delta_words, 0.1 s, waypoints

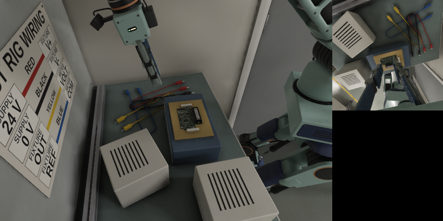R -43 320 456, 25 97 2, -12 1 99, 32. Base. Camera 1447, -3 71 70, 100 4 0

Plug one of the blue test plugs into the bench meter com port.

R down 32 B500500500
